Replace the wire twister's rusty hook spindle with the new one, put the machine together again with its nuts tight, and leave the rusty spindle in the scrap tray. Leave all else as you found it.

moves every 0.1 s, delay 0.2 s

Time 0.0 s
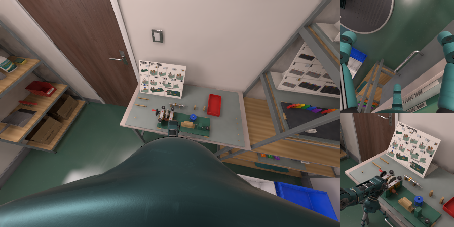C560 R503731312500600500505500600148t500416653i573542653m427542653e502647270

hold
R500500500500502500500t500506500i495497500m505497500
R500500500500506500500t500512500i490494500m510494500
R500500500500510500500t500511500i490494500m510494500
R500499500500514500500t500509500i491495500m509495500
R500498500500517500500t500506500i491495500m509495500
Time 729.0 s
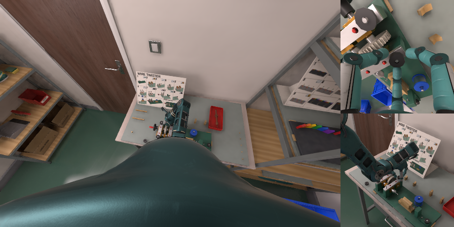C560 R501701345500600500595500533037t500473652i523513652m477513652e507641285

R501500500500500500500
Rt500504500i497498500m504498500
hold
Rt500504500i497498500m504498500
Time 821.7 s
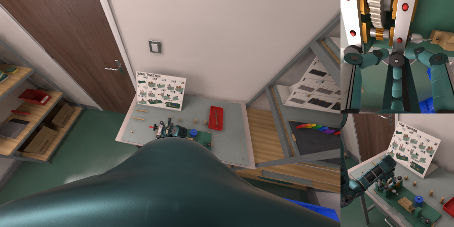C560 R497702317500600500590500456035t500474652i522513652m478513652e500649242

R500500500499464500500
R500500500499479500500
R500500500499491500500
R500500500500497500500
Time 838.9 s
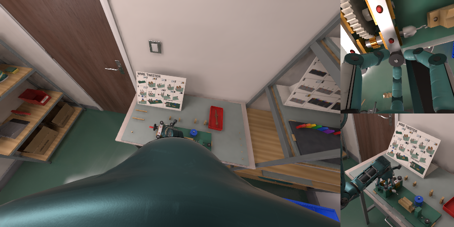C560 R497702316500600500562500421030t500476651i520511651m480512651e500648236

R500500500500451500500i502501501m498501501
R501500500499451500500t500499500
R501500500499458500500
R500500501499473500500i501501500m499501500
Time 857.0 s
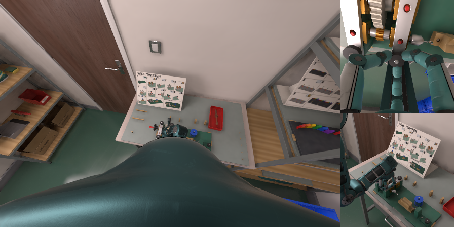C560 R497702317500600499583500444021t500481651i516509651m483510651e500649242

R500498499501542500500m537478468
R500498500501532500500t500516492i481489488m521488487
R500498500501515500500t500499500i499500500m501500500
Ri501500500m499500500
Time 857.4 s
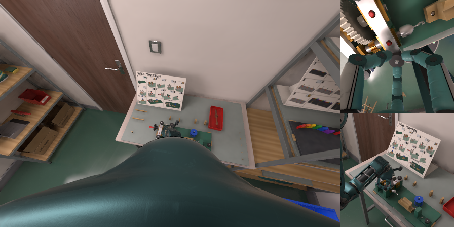C560 R497702317500600500534500406021t500481651i515509650m483510651e501648234

Rt500499500i501500500m499500500
Rt500499499i501500499m499500499
Rt500498499i501501499m499501499
Rt500497499i502501499
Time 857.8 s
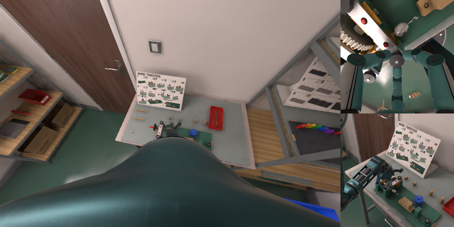C560 R497702317500600501521501402027t500478651i518510651m480511652e502648233

Rt500499501
R500501499499490500500i501500500
R500501499499471500500t500499501i502501501m498501501
R500500500500458500500t500498501i503502502
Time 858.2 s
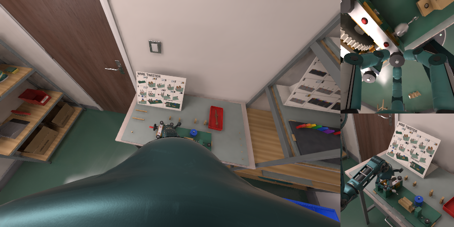C560 R497702317500600500523500403030t500476651i519511650m479512651e502648233

R500500500500453500500
R500500501500451500500t500498500
R500499501500451500500
R500500501499451500500t500499500i501501500m499501500
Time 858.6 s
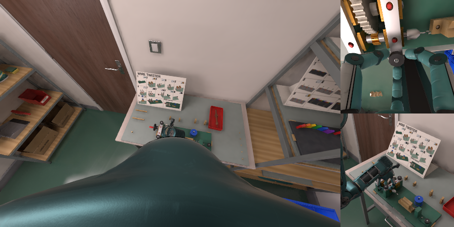C560 R497702316501600500575500434034t500475652i522513652m478513652e500649238

R501500500499451500500
R501500500499458501500
R500500500499473501500
R500500500499486500500
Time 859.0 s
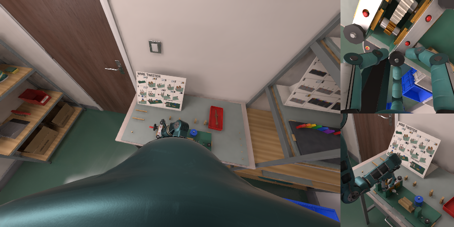C560 R497702317500600501600500500037t500473652i523513652m477513652e501649250

hold
hold
hold
Rt500504500i496498500m504498500
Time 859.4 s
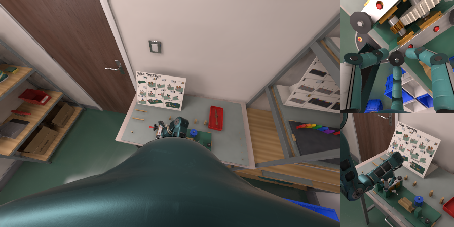C560 R497702316500600500598500520037t500473652i523513652m477514652e502649255

hold
Rt500504500i496498500m504498500
Rt500504500i496498500m504498500
Rt500501500i499500500m501500500
Rt500510496i488493494m512493494
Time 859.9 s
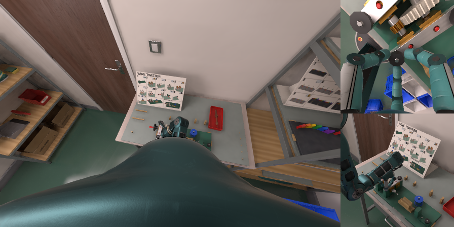C560 R497702316500600500598500519029t500477652i520511652m480512652e502649255

Rt500517491i478487487m521488487
Rt500521489i474485483m524486484
R500500500500508500500t500523487i472484480m527485481
R501499500500524500500t500523487i472484480m528484481
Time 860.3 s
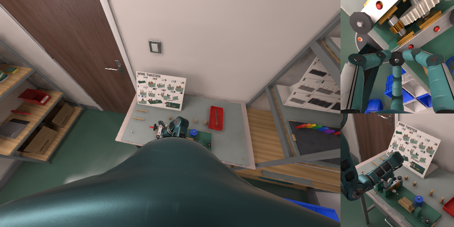C560 R497702316500600500598500519023t500479651i517510651m484510651e502649255

R501499499500536500500m528484480
R500499499501541500500t500525486i470483478m530483478
R500499499501542500500t500528483i467481473m533481473
R500500500500542500500t500531480i463479469m536479469
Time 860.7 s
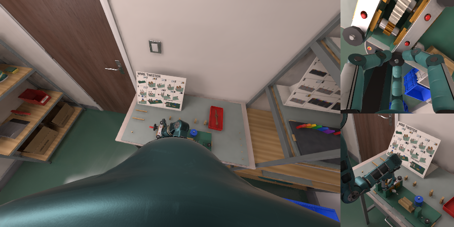C560 R497702316500600499598500481022t500480651i517510651m484509651e502649250

R500500500500542500500t500532479i462478467m538478467
R500499499501542499500
R500499499501541499500
R500499499500541500500
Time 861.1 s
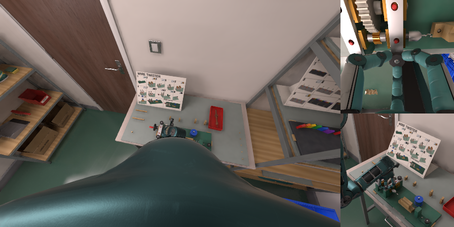C560 R497702317500600499568500427021t500481650i516509651m483510651e500649240

R500499500501534500500
R500499500501518500500
Rt500529482i464480470m537479469
Rt500524486i470483477m531482476
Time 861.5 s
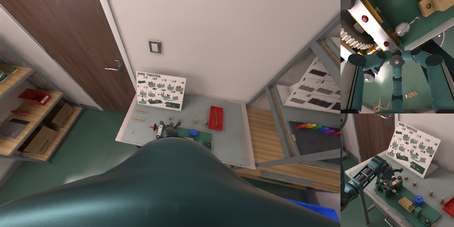C560 R497702317500600500522500403021t500481650i516509651m483510651e501648234

Rt500521488i473485481m528483480
Ri472485481
hold
R500499500
R500499499
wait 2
Rt500513495i483491491m517490491
Rt500501500i498499500m502499500
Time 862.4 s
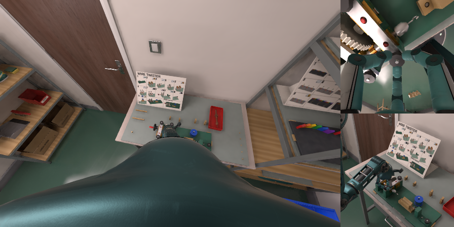C560 R497702316500600500521500402022t500481650i516509651m483510651e502648233

Rt500499500i501500500m499500500
Rt500499499i501501499
R500500500t500499499i501501499m499501499
Rt500499499
Ri501501500m499501500
hold
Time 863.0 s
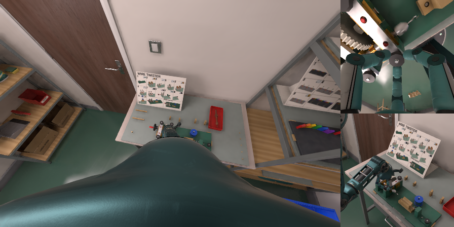C560 R497702316500600500521500402028t500477651i519511651m481511651e502648233

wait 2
R500500500500491500500
R500500500500473500500i501501500m499501500
R500500500500459500500t500499500m498501500
R500500500500453500500t500500501
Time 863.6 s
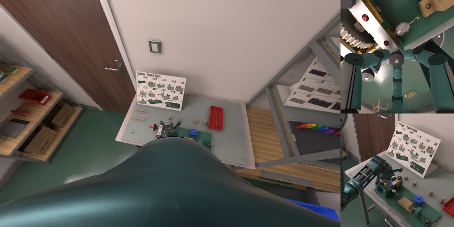C560 R497702316500600500531500405029t500477651i520511651m480511651e501648233

R500500501500451500500t500500501
R501500501500451500500t500499501i502501501m499501501
R501500500500451500500t500498501
R501500500500451500500t500497501i502501501m498501501
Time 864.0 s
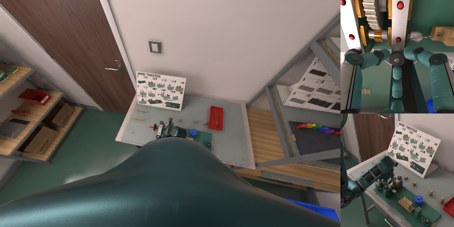C560 R497702317500600500585500448032t500476651i521512651m479512651e500649241

R500500501499457500500
R500499500499471500500
R500499500499485500500
hold
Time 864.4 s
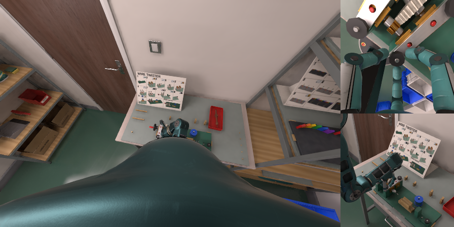C560 R496702317500600501599500511036t500473652i523513652m477513652e502649252

hold
hold
Rt500504500i497498500m503498500
Rt500505500i496498500m508495500
Rt500505500i496498500m504498500
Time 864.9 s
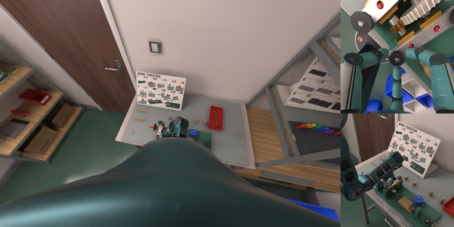C560 R497702316500600500598500519036t500473652i523513652m477513652e502649255

Rt500505500i496498500m504498500
Rt500501500i496498500m503498500
Rt500509496i489493494m512493494
Rt500521489i475485483m526485483
Rt500528484i467481475m532481475
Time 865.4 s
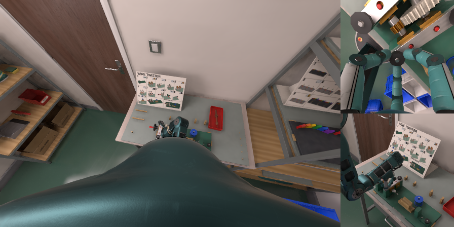C560 R497702316500600500598500519026t500478653i519511653m482510653e502649255

R500500499500506500500t500525486i471483479m529483478
R501499499500522500500i471483479m530483478
R501499499500536500500t500526485i469482477m532481476
R501499499500541500500t500529482i465480472m535480471
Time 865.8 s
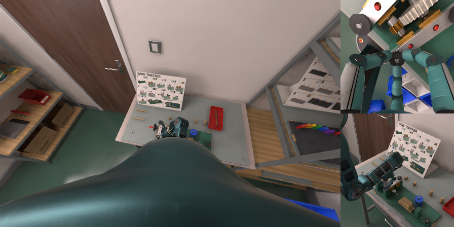C560 R497702316500600500599500512022t500480652i517510651m484509652e502649254

R501499499500542500500t500532479i462478467m538478466
R501499499501542500500t500534477i461477465m540477463
R501499499501542499500m540477464
R501499499500542499500t500533478
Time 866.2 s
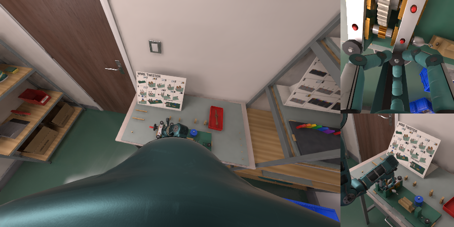C560 R497702316500600499588500453021t500481651i516510651m484509652e501649245

R501499499500542500500
R501499499501542500500
R501499499501536500500
R500498500501520500500
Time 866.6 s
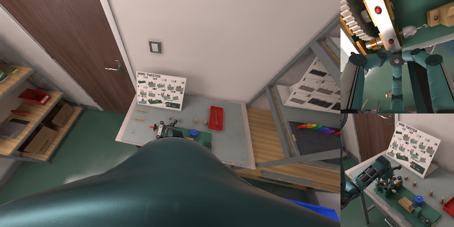C560 R497702317500600499545499411021t500481651i516509651m483510652e500648236

hold
hold
hold
hold
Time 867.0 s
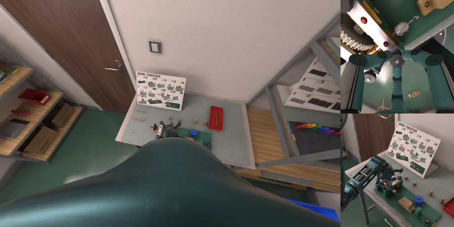C560 R497702317500600500521500402021t500481651i516509651m483510652e502648233

hold
R501498499
hold
Ri462478466m540476463
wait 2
Rt500521489i474486483m528484481
Rt500504499i495497498m505497498
Rt500499500i501500500m499500500
Rt500499500
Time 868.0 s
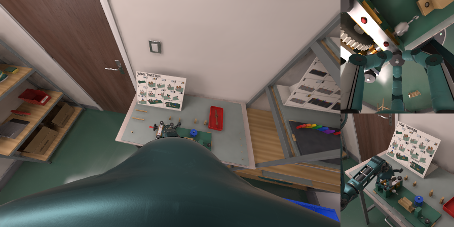C560 R497702316500600500521500402022t500481651i516509651m483510652e502648233

Rt500499499i501501499m499500499
Rt500499499i501501499m499501499
Rt500497499i503502499m498501499
Ri502501500
Ri502501500m498501500
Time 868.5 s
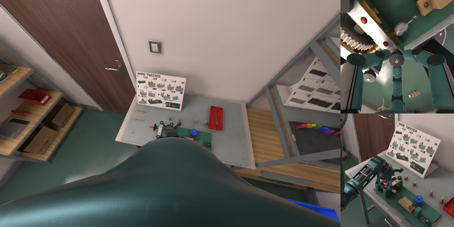C560 R497702317500600500521500402028t500478652i519511651m480511652e502648233

Rt500499501i502501501m498501501
Rt500499501i502501501m498501501
Rt500498501i502501501
R500500500500493500500
R499500500500475499500
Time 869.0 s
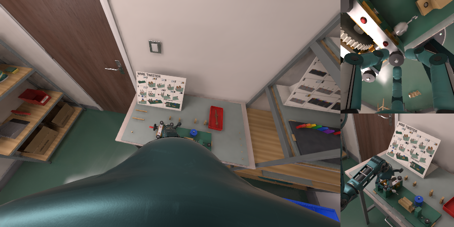C560 R497702317500600500521500402034t500475652i522513652m478513652e502648233

R500500500500460499500
R500500501500453500500
R500500501500451501500
R500500501500451501500
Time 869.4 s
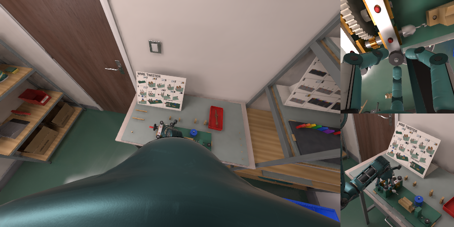C560 R497702316501600500559500419036t500473652i523513652m477513652e500648236

R501500501500451500500
R501500501499451500500
R501500500499456500500
R500500500499470500500
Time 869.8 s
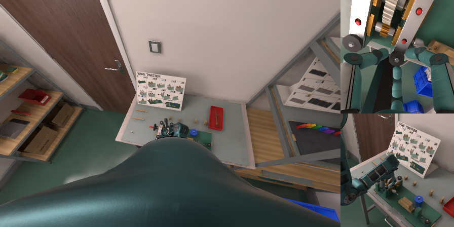C560 R497702316500600501598500480036t500473652i523513652m477513652e501649246

R500500500499484500500
R500500500499493500500
hold
hold
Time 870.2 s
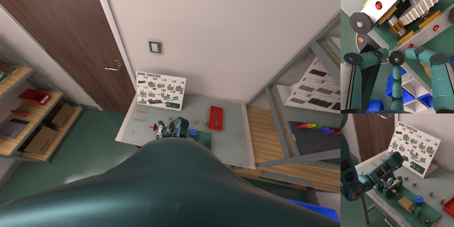C560 R497702316500600500598500519036t500473652i523513652m477513652e502649255

Rt500503500i498499500m503498500
Rt500509500i497498500m504498500
Rt500504500m504498500
Rt500504500i497498500m504498500
Rt500499500i497498500m504498500
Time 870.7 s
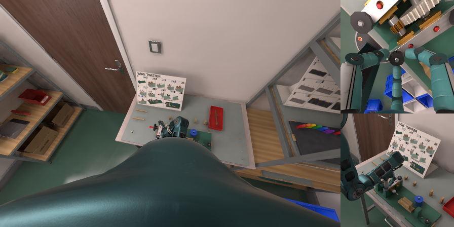C560 R497702317500600500598500520031t500477652i521512652m479512652e502649255

Ri497498500m504498500
R501500500500505500500t500503499i497498499m504498498
R500500500500521500500t500519491i480488488m521488487
R500500500500535500500t500532482i466480474m534480472
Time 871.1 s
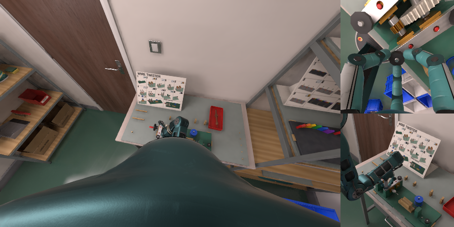C560 R497702317500600500598500519026t500477653i519511653m482510653e502649256

R500500500501541500500t500536476i461477465m540477463
R500499500501542499500i462478466m539477464
R500499500500541499500i463478467
R500499501500541500500m538477465
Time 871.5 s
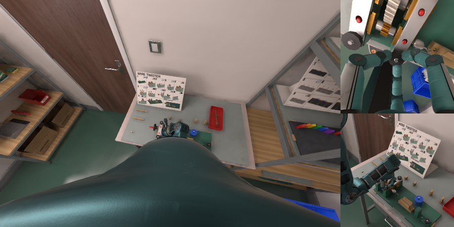C560 R497702316500600500595500468021t500480652i516509651m485509651e501649248

R500499501501542500500m538477465
R500499501501542499500
R500499501501542499500
R500499501501538500500
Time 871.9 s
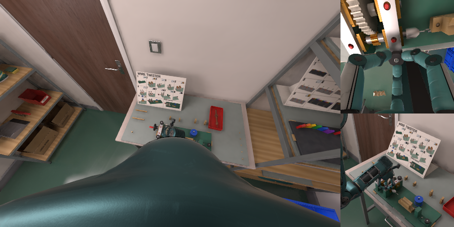C560 R497702316500600499560500420021t500480652i515509651m485509651e500649238

R500498502501522500500
Ri464478468m538477466
R501499502500503500500i464478468m538477466
Ri464478468m538477466
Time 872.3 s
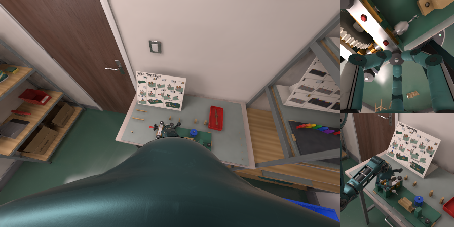C560 R497702316500600500523500403021t500480652i515509651m485509651e502648233

Ri464478468m538476466
Rt500524486i474484481m527483480
Rt500506498i493496497m507495497
Rt500499500i501500500m499500500
Rt500499500
Rt500499499i501501499m499500499
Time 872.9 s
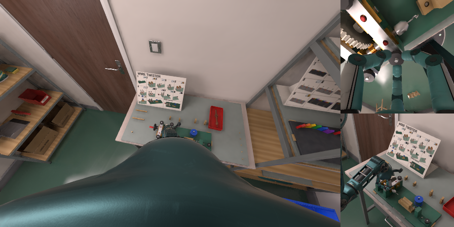C560 R497702316500600500522500403022t500479652i516509651m484509651e502648233

Rt500498499i502501499m500500499
Rt500497500i503502500m499501499
hold
Rt500499500
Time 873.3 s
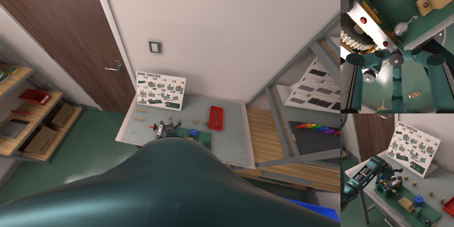C560 R497702317500600500521500402028t500477652i518510651m480511652e502648233

hold
R500500500500494500500
R500500499499477500500
R500500499499461500500
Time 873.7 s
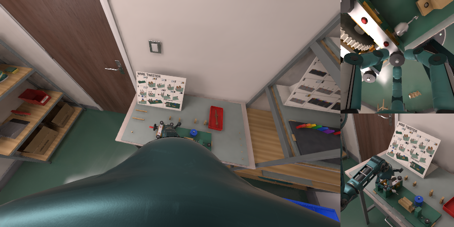C560 R497702317500600500522500402032t500475652i520512651m479512652e502648233

R500500500500453500500i501501500m499501500
R500500501500451501500t500499501i502501501m498501501
R500500501500451501500i503502501m498501501
R500500501500451500500m498501501
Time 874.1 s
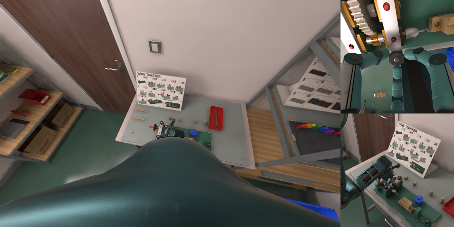C560 R497702316501600500572499430032t500475652i521512651m479512651e500649238

R500500500500451500500t500499500
R501500500499455500500
R501500500499468500500
R500500500499483500500
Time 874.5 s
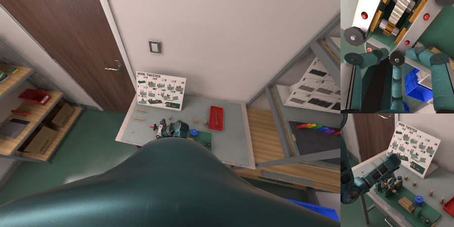C560 R496702316500600501600500496036t500473652i523513652m477513652e501649249

R500500499499493500500
hold
hold
Rt500503500i498499500m503498500
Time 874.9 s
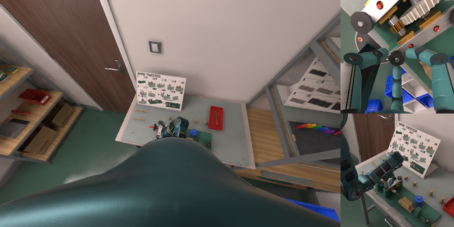C560 R497702316500600500598500520037t500473652i523513652m477513652e502649255

Rt500509500i493496500m504498500
Rt500505500i492495500m504497500
Rt500505500i496498500m504497500
Rt500499500i501500500m504497500
